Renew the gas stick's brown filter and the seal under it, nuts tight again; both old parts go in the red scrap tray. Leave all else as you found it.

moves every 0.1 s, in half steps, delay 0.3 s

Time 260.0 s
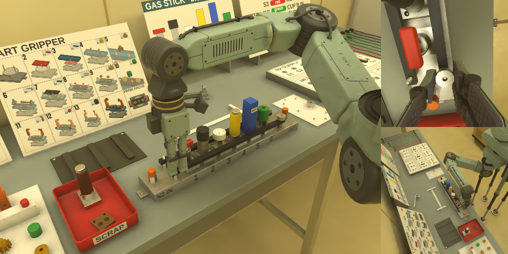C533 R486612386501600500534499406022e565553428

R496498499499618502500e500502500
R496498499499616502500e501496498
R496498501502618501500e497508503
R496498501502618501500
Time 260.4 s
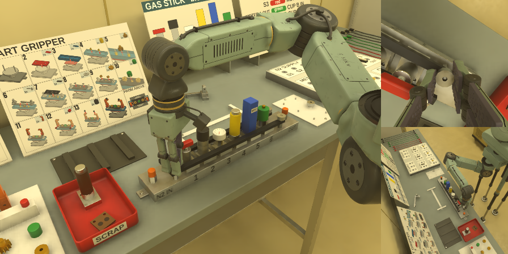C533 R486612386501600500447500415022e565553428

R496498501500618500500e497504501
R496498501500616500500
R496498501502608501500
R496498501502574501500
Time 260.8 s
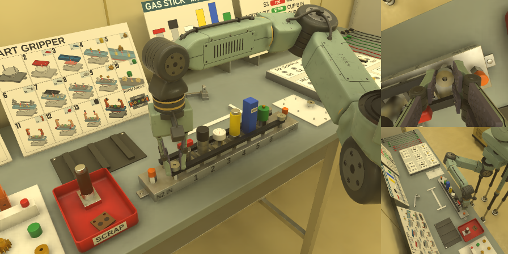C533 R486612386500600500401500488022e566553428

R496498501500532500500
hold
hold
R500500500500500500500
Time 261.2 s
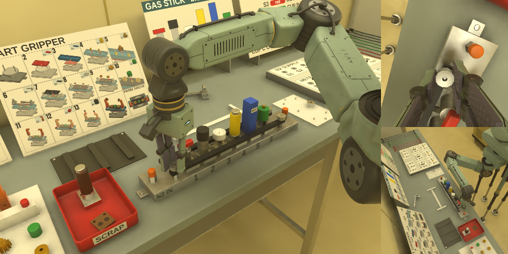C533 R486612386500600500419500558022e566550427

hold
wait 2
R497500501499448502510
R497498501499398502506e493542514
R497498501500382500500
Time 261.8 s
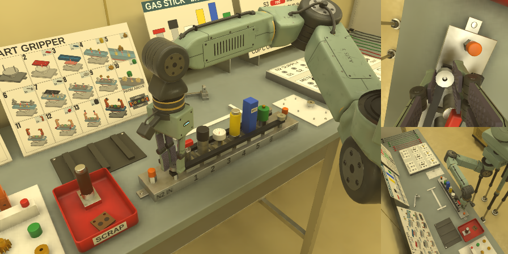C533 R486612386500600500421500562022e566549427

R500500500500384500500e488540511
R500502500500382500500
R500500500502382501500
R500500500500382500500e487538506
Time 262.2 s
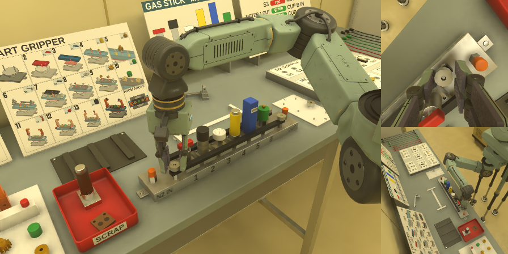C533 R485612386500600500400500506028e565557429

R500500500501384498500e490520503
R500500500502386501500e500498500
R500500500500384500500e497506501
R500500500500382500500e501494498
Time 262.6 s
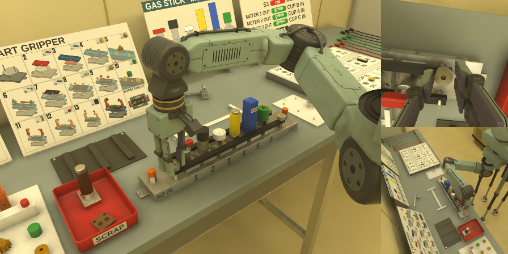C533 R485612386500600499433499426028e562566431

R500502500500384500500e501494498
R502500501500382500500e502500501
R500498500500382500500e502496501
R500500500500382500500e496506501
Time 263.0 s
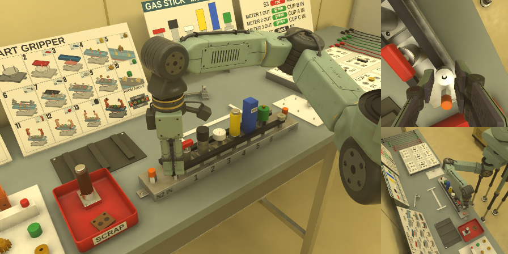C533 R485612386500600500515500401028e562566431

R500500500500382500500e501494498
R500500500500384500500e499494497
R500500500500390500500
R498500499500430500500e497512503
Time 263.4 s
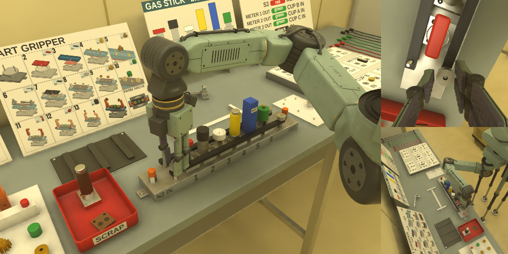C533 R485612386500600500587500451028e562566431

R500502500500480500487e503484497
R500500500502542501500
R500500500500592500500e509464493
R498498499499614502500
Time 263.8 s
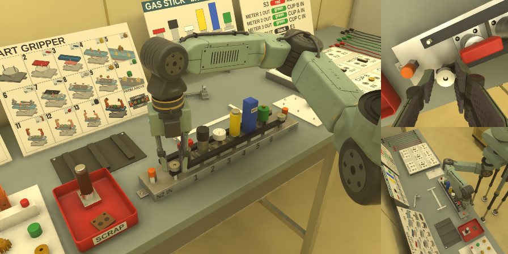C533 R485612386501600500598500522028e561568431

R498498499499620502500e512456489
R498498499500620500500
R498498499500620500490
R496498499500620500500e504484495
